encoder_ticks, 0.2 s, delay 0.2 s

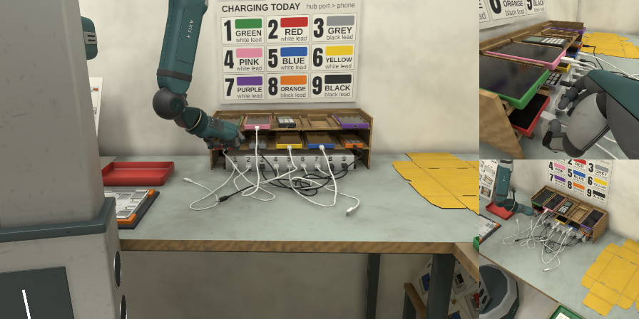R joints 61 74 123 -69 54, 309 -378 896, 63 -13 -77, -20 -98 0, 11, tips 17 29 107, 17 66 108, 7 43 73. Torso joints 854. Base. Camera -742 -262 1178, 95 -14 -29, -15 -99 -3
2745,2887,3446,1264,2665,11,17,29,107,17,66,108,7,43,73,854,0,0,2048

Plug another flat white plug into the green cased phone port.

2749,2859,3496,1263,2629,11,18,29,107,17,66,108,7,43,74,854,0,0,2048
